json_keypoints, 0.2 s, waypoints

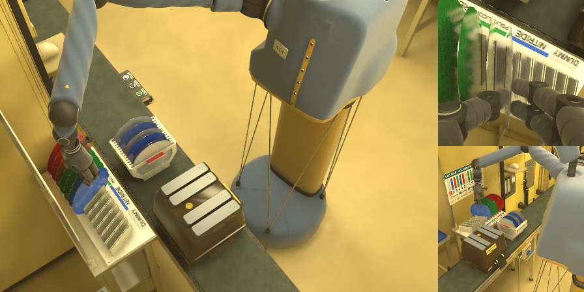R 866 -329 299, 0 6 -100, -19 98 5, 0, tips 0 -11 177, 15 9 178, -15 9 178. Base. Camera 1188 581 1811, -41 -36 -84, -68 73 2
{"arm": {"points": [866.8, -335.9, 418.7, 868.4, -339.1, 298.3, 864.5, -319.5, 299.4], "thumb": [0.0, -11.3, 176.6], "index": [15.2, 9.1, 178.4], "middle": [-15.2, 9.2, 178.3]}, "base": [0.0, 0.0, 0.000]}

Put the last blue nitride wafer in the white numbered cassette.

{"arm": {"points": [867.7, -336.3, 426.8, 869.2, -339.5, 306.4, 865.4, -319.9, 307.5], "thumb": [0.0, 4.7, 168.6], "index": [15.2, -3.9, 172.4], "middle": [-15.2, -3.8, 172.3]}}
